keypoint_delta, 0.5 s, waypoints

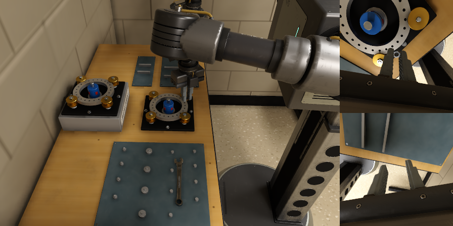R 98 568 1131, 0 100 0, -41 0 91, 36. L 64 642 778, 1 100 0, 90 0 44, 12. Base. Camera 727, 0 68 73, 100 0 0

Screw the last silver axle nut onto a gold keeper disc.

R500500500 L498503558485501500512501502 B500500500
